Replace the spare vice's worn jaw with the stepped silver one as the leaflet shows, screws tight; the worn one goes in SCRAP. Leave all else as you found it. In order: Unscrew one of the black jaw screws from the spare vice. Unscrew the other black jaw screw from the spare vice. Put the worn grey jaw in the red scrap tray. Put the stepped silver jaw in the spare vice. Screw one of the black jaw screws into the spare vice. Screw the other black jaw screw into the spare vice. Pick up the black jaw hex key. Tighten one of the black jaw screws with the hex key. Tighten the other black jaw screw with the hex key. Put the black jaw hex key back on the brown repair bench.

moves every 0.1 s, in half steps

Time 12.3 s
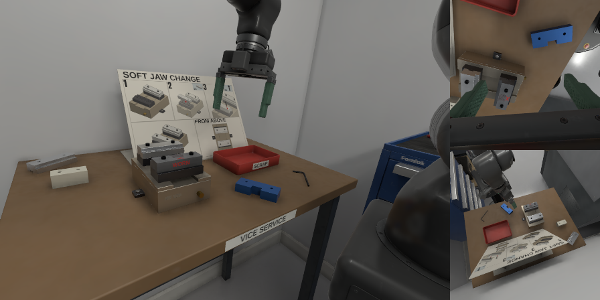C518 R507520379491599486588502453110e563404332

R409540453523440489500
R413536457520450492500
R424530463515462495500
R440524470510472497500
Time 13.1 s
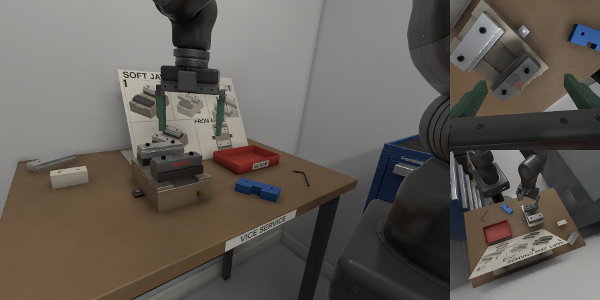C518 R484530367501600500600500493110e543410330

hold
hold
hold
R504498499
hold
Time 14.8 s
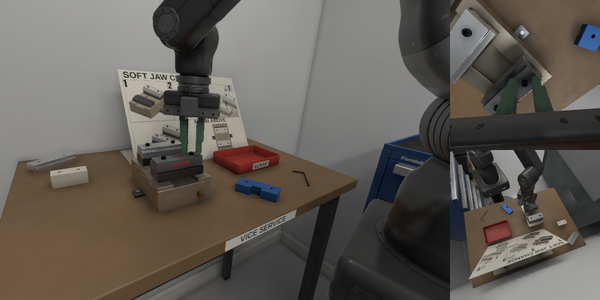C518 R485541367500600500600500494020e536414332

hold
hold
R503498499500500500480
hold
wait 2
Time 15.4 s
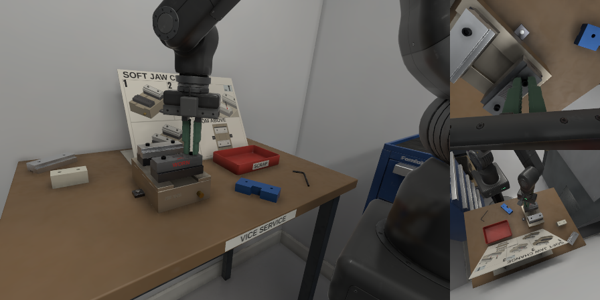C518 R485541367500600500600500494008e537414332

hold
hold
R502500501500476500500
R502500501500434500500
R502500501502404501500
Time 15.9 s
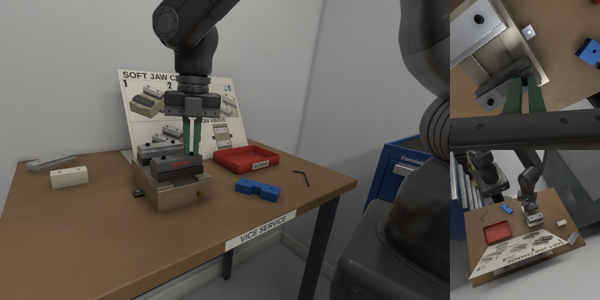C518 R485541367500600500597500525008e536414332

R502500501502396501500
R502500501500394500500
R502500501500394500500
R502500501500394500500
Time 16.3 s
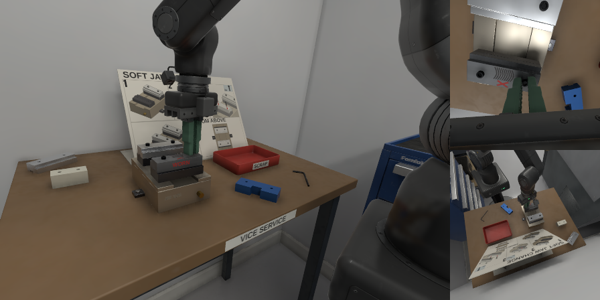C518 R485541367500600500559500581008e536414332

R502500501500394500500
R502500501500418500500
R502500501500460500500
R502500501500488500500
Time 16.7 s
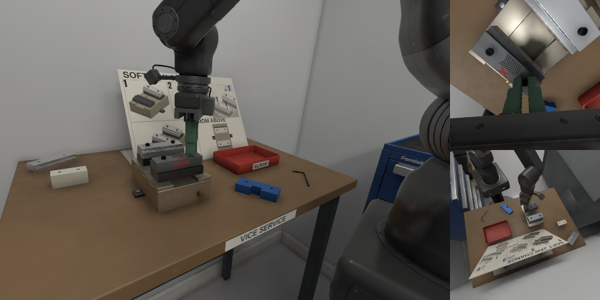C518 R485541367500600500506500600008e536414332

hold
hold
R502500501500502500510
R502500501500500500506
R502500501500500500500
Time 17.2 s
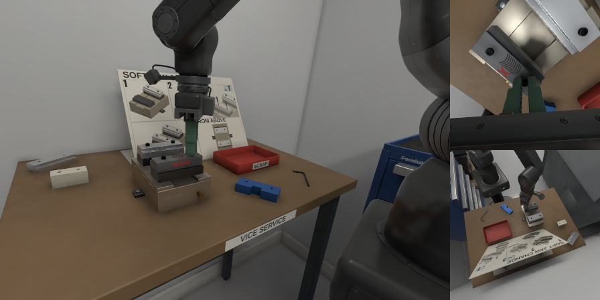C518 R485541367500600500506500600008e536414332

hold
hold
hold
hold
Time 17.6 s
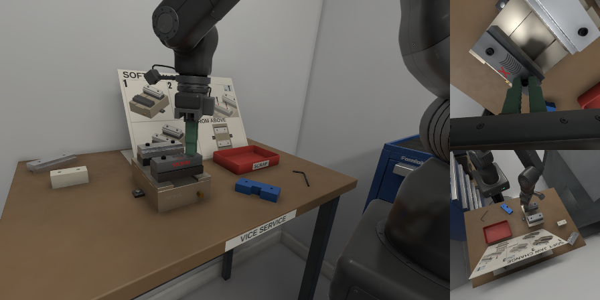C518 R485541367500600500506500600014e536414332

hold
R508498503
R516498508
R520498505
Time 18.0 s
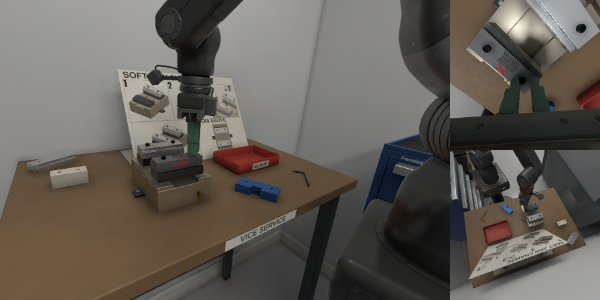C518 R487541368500600500506500600015e537414333

R518498496
R512498489
R501498485
R486500486
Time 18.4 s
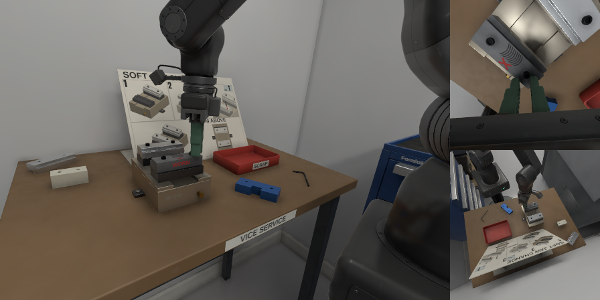C518 R488541366500600500506500600015e538413332

R470500494
R462500499
R473500505
R490500511
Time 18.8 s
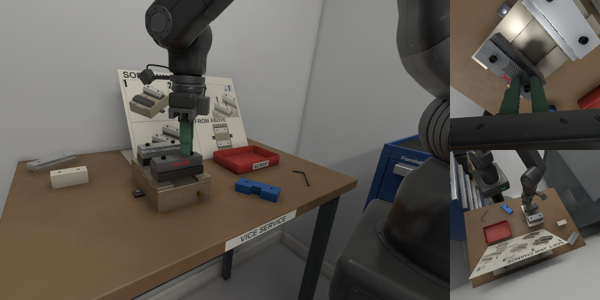C518 R483541367501600500506500600014e535414332

R504498514
R519498513
R534498506
R538498501
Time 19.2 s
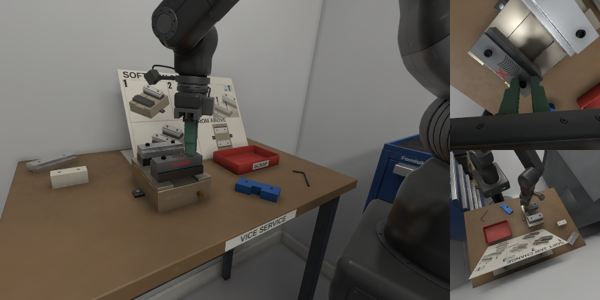C518 R486541368500600499506501600015e536414333

R530498494
R515498488
R501498485
R485500488
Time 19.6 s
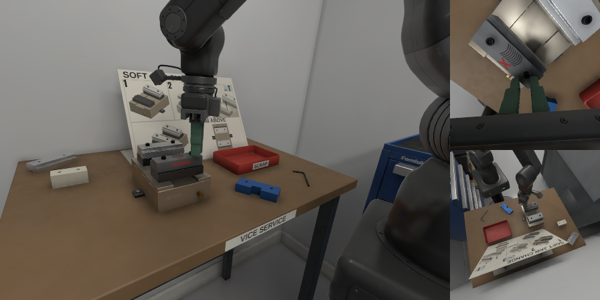C518 R488541366500600500506500600015e538413332

R470500494
R464500500
R475500506
R488500511
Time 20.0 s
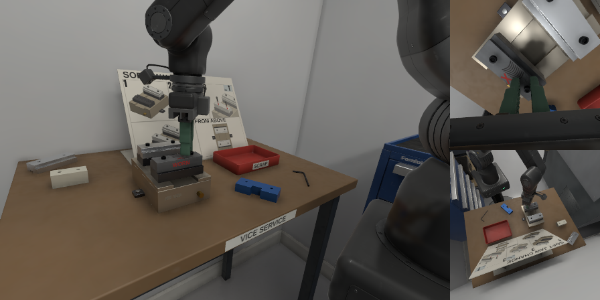C518 R483541367501600500506500600014e535415332

R504500514
R519498511
R534498506
R540498499
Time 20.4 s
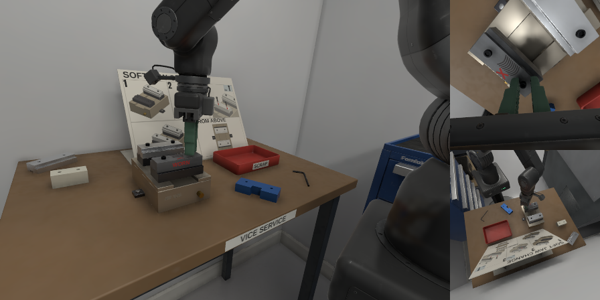C518 R486541368500600499506501600015e536414333

R530498494
R514498490
R501498485
R486500486
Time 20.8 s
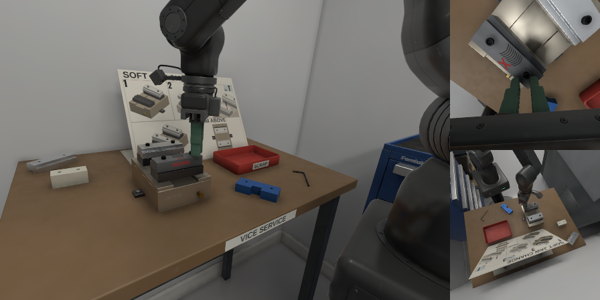C518 R488541366500600500506500600015e538413332

R470500494
R462500499
R473500505
R490500509
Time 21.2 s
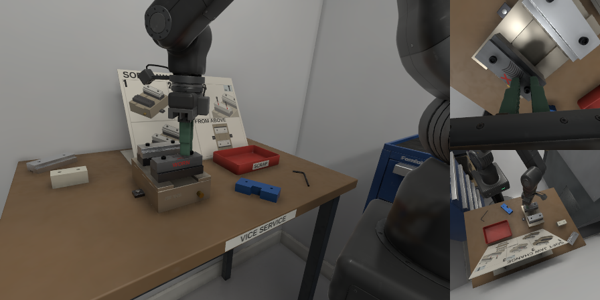C518 R482541367501600500506500600014e535415332

R505498515
R519498513
R534498506
R540498499
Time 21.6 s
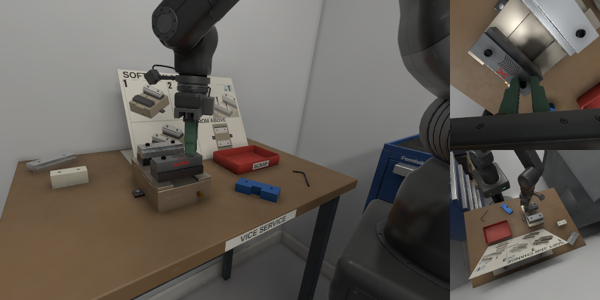C518 R486541368500600499506501600015e536414333

R529498495
R512500489
R500500483
R486498486
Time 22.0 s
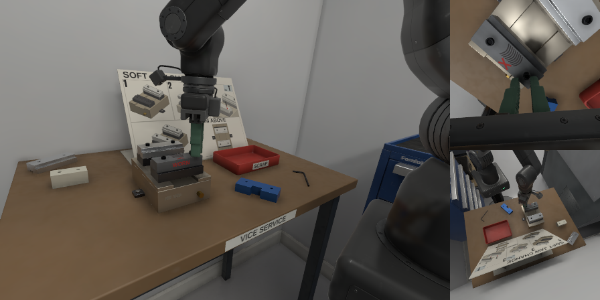C518 R488541366500600500506500600015e538413332

R470498494
R465498498
R475500506
R487500506
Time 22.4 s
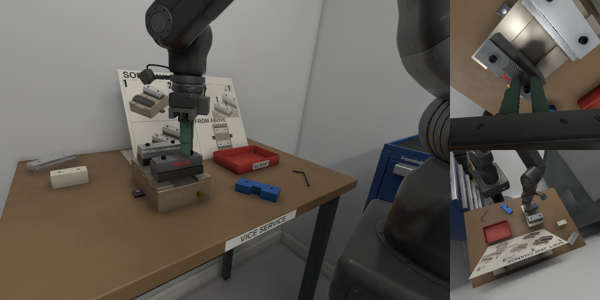C518 R483541367501600500506500600014e535414332

hold
hold
hold
R508498507
R514498514
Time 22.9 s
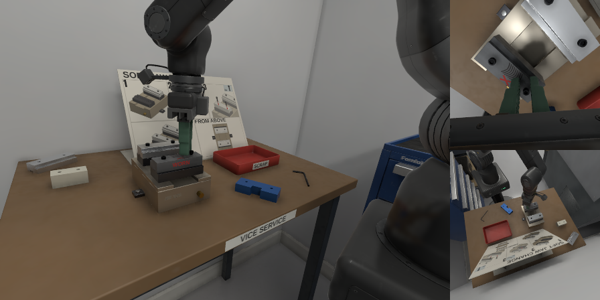C518 R482541368500600500506500600014e535415333

R526498509
R537498503
R533498497
R522498493
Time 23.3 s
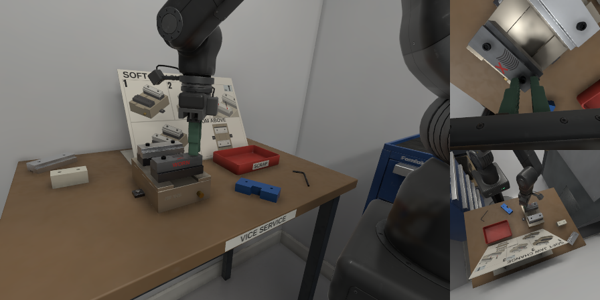C518 R488541368500600499506501600014e538413333

R507500487
R493500485
R476500489
R465498496
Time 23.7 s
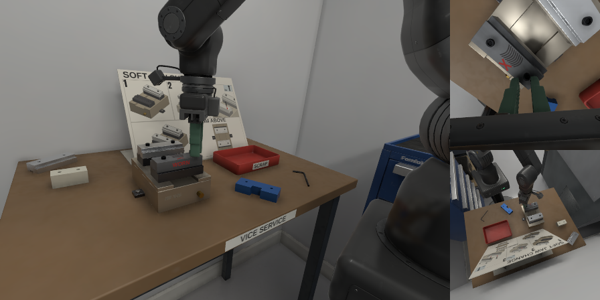C518 R487541366501600500506500600015e537413332

R468500501
R482500509
R498500512
R510498514
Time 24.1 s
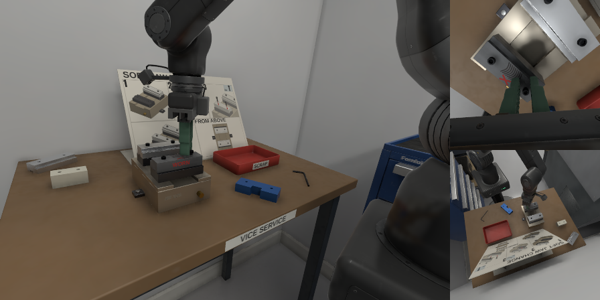C518 R482541368501600500506500600014e535415333

R525498509
R537498503
R535498497
R522498491
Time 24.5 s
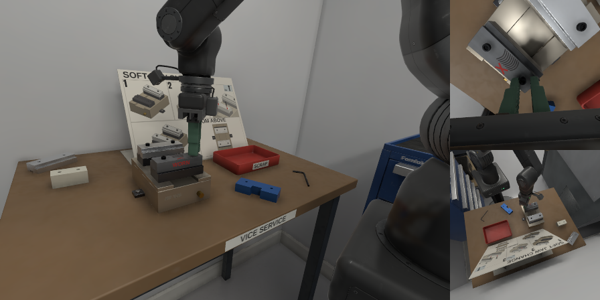C518 R487541368500600500506500600015e538413333

R507498486
R493498485
R478500490
R465500498
